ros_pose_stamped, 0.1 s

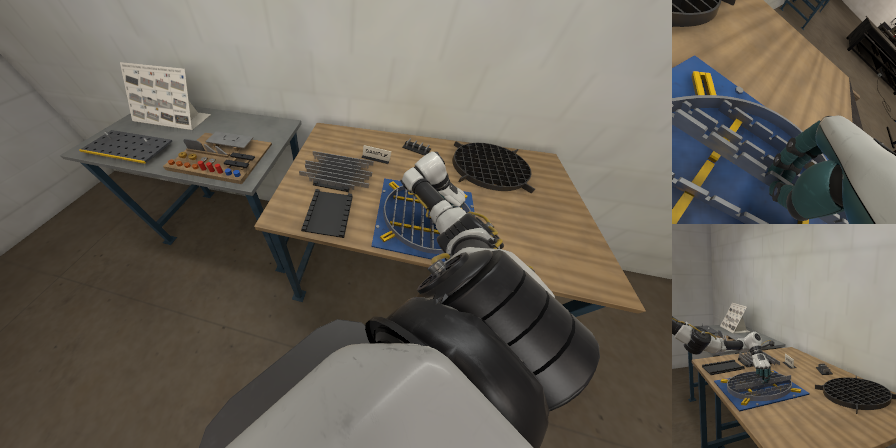R 237 -722 62, -4 -3 -100, -80 -59 5, 0, tips 15 39 124, 24 53 125, 6 53 125, -10 42 56, -22 42 51. Base. Head -38 52. Camera 50 -54 698, 48 -38 -79, -62 -79 0
pose: {position: {x: 0.2373, y: -0.7216, z: 0.0618}, orientation: {x: 0.892, y: -0.450, z: -0.011, w: 0.024}}
gripper: {position: 0.0000}
thumb: {thumb_x: 0.0147, thumb_y: 0.0386, thumb_z: 0.1239}
index: {index_x: 0.0238, index_y: 0.0531, index_z: 0.1253}
middle: {middle_x: 0.0064, middle_y: 0.0529, middle_z: 0.1253}
ring: {ring_x: -0.0098, ring_y: 0.0423, ring_z: 0.0562}
little: {little_x: -0.0222, little_y: 0.0421, little_z: 0.0510}
base: {forward: 0.0000, left: 0.0000, turn_left: 0.000}
head: {pan: -0.664, tilt: 0.908}

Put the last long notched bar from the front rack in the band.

pose: {position: {x: 0.2374, y: -0.7215, z: 0.0626}, orientation: {x: 0.893, y: -0.450, z: -0.011, w: 0.025}}
thumb: {thumb_x: 0.0158, thumb_y: 0.0507, thumb_z: 0.1197}
index: {index_x: 0.0218, index_y: 0.0465, index_z: 0.1223}
middle: {middle_x: 0.0053, middle_y: 0.0473, middle_z: 0.1225}
ring: {ring_x: -0.0099, ring_y: 0.0425, ring_z: 0.0561}
little: {little_x: -0.0218, little_y: 0.0421, little_z: 0.0509}
